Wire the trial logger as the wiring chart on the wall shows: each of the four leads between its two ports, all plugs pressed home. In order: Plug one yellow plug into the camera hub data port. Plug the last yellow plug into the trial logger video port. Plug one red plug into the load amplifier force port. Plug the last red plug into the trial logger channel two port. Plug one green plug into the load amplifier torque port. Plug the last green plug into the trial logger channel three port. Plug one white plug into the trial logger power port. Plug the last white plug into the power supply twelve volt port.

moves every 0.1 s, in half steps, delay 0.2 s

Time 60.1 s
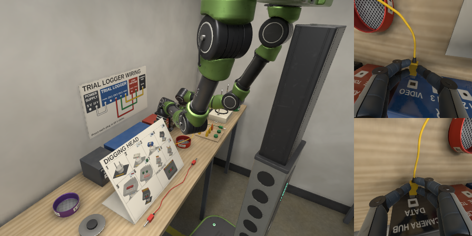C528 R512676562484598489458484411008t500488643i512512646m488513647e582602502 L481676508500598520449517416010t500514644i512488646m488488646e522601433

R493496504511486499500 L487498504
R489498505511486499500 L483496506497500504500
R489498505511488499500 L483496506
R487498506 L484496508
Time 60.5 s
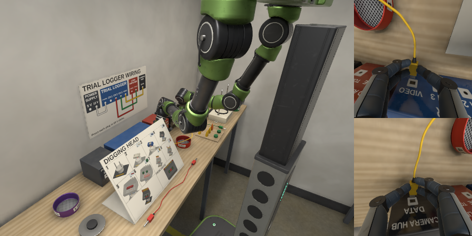C528 R512675563485599493463487408008t500488643i512512646m488513647e583602501 L479676509500598519449516416010t500514644i512488646m488488646e521600435

R486498507 L484498508
R484498508 L484498508
R484498508 L484498508
R484498508 L484500508
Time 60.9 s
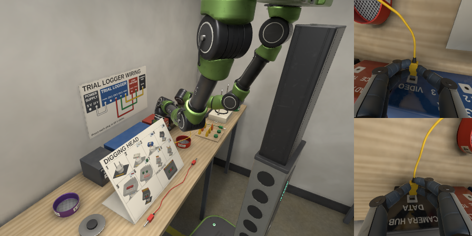C528 R510675565485599496467491406008t500488643i512512646m488513647e581602502 L477675511499598518449515415010t500514644i512488646m488488646e519599438

R484496508 L484498508
R486496507t500520490i500483492m500480491 L486498507
Rt500523488i500481491m500478490
Rt500525486i500479490m500476488
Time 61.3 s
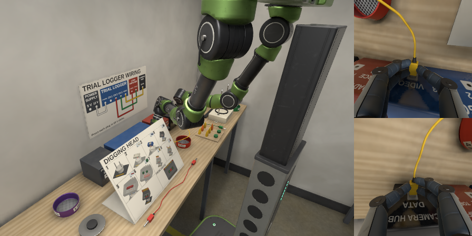C528 R508675566485599496467491406008t500488643i512512646m488513647e579600503 L475675512499598518449515416010t500514644i512488646m488488646e518598440

hold
hold
R489498505t500525486 L489498505
R486498507 L486500507
R482498509 L480500510
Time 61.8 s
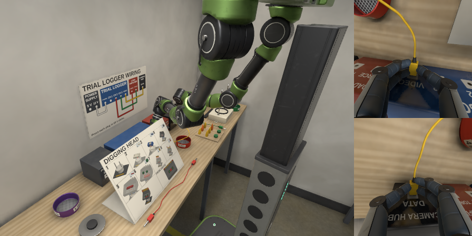C528 R507675566486599495467491406007t500488643i512512646m488513647e578600503 L475675512499598518449515416010t500514644i512488646m488488646e518597440

R477498512 L477500512
R475498513 L476500514
R473498513 L478500513
R477500512 L478500513t500472485i500523489m500523489
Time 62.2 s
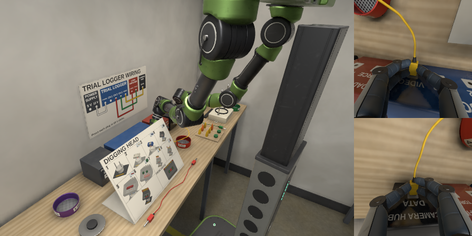C528 R507675566486599495467491406007t500489643i512513646m488513647e577599505 L474675512499598518448515416010t500514644i512488646m488488646e516596442

L479500511
R487498506 L486500507
R495498503 L493500504
R501500497 L500500500
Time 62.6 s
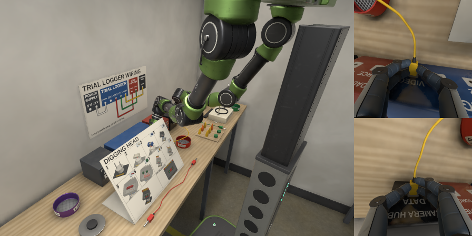C528 R506675567486599495467491406007t500489643i512513646m488513647e576599505 L473675512500598517448515416010t500514644i512488646m488488646e516596442

R504500496 L503500496
R504500496 L503500496
R504498496 L503500496
hold
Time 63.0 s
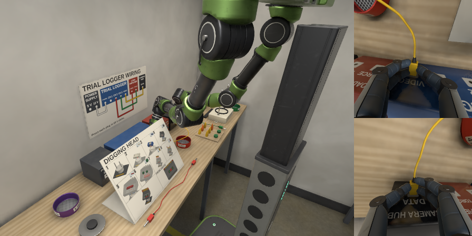C528 R506675566486599496467491406007t500488643i512512646m488513647e578600504 L474675512499598518448515416010t500514644i512488646m488488646e517597440

hold
Rt500520490i500483492m500480491
Rt500517492i500485494m500483492
Ri500486494 Lt500479489i500518492m500518492
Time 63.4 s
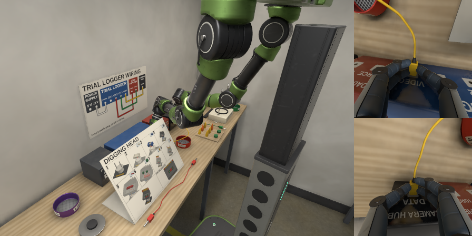C528 R506675566485599496467491406007t500488643i512512646m488513647e578600503 L474675512499598518448515416010t500514644i512488646m488488646e518598440

R501498497t500511495i500491496m500489495 L501498497t500492497i500506498m500506498
R499498498t500498500i500502499m500501498 L499498498t500501500i500499500m500499500
Rt500489502i500510501m500509500 Lt500502500i500498500m500498500
Rt500488502i500511501m500510500 Lt500503500i500497500m500497500
Rt500488502i500510501m500509500 Lt500504500i500496500m500496500
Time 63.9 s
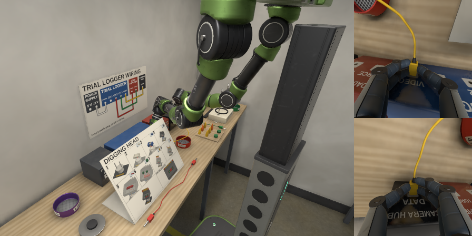C528 R506675566485599496467491406013t500485644i512515645m488516646e578600503 L474675512499598518449515416014t500516644i512485647m488486646e518598440

Rt500495501i500504501m500504501 Lt500508501i500491500m500491500
Rt500499500i500501500m500501500 Lt500506501i500493500m500490500
R502498499 Lm500489500
R502496499 L502496499
